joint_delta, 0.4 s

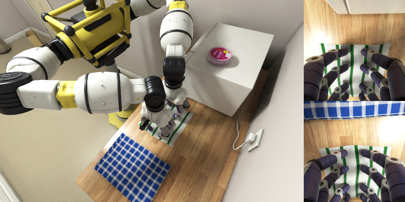R joints 115 28 -117 88 113 -77 -133, 763 -224 25, 0 0 -100, -100 -8 0, 40, tips 29 -33 235, 29 33 234, -29 33 234, -29 -33 234. L joints 118 -5 -125 68 -47 71 61, 750 -77 25, 0 0 -100, 100 8 0, 40, tips 30 32 235, 29 -33 235, -29 -33 235, -29 32 235. Torso joints 563. Camera 1022 -467 797, -43 38 -82, 75 66 -9

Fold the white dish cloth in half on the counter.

R497500500499499501500499t500501500i500500500m500500500r500500500 L498500499500499498500501t499501500i500500500m500500500r500500500
